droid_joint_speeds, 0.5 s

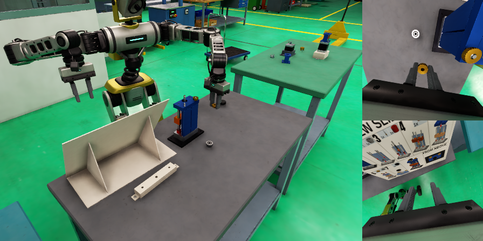R joints 106 81 -87 116 -84 99 -145, 377 -366 293, 14 0 -99, 0 -100 0, 40. L joints 92 22 -97 62 -85 85 135, 566 142 176, 0 0 -100, -100 -9 0, 24. Torso joints 427. Base. Camera 1233 -534 703, -68 49 -55, 59 81 0

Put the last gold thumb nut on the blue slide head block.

[0.00, 0.00, 0.00, 0.00, 0.00, 0.00, 0.00, 0.64, 0.18, -0.41, 0.04, -0.17, 0.14, 0.17, 0.03, 1.00, 0.001, 0.000, 0.000, 0.000]
